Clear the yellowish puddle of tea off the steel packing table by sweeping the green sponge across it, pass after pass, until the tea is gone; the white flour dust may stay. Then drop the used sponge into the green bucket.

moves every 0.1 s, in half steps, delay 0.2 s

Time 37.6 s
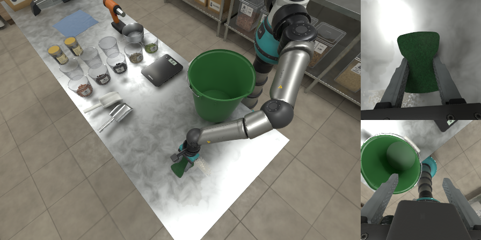C563 R518582414500600500505500600080e553555462 L492708296476594477432501573040e565618315

L472494481
L466496475
L462498467
L463500462
L466502462
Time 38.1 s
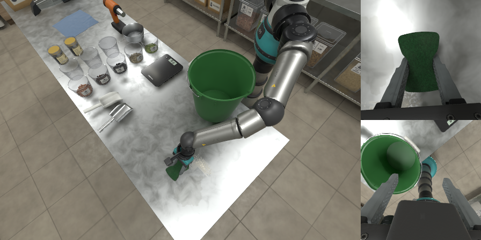C563 R518582414500600500505500600080e553555462 L485707292476594477432500573040e560620318

L475504464499498502500
L490506467499496502500
L502506471500496500500
L509504474500496500500
L514502478498496499500
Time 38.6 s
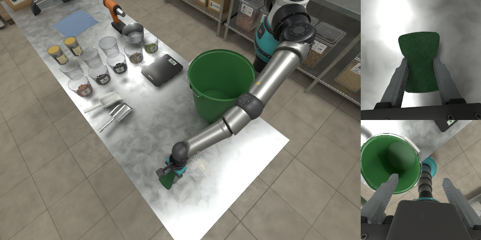C563 R518582414500600500505500600080e553555462 L479708283476594477431500572040e549626327

L517502478498494499500
L518502479500494500500
L521502478500494500500
L522502477500494500500
L524502475500494500500
